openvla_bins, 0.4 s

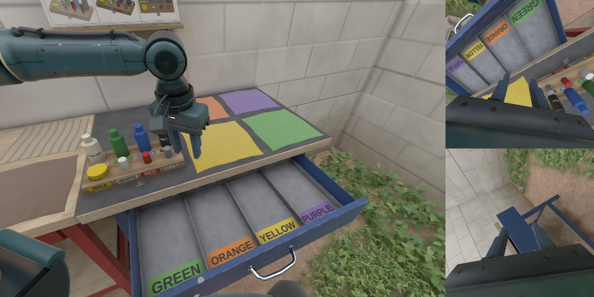R 342 356 349, 31 -18 94, -32 91 28, 50. L -83 3 445, 3 73 69, -93 -23 29, 41. Base. Head 17 39. Camera 1287, 0 -78 -63

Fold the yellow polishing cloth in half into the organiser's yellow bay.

152 90 166 116 124 160 116 128 128 128 128 128 128 95 128 128 128 128 128
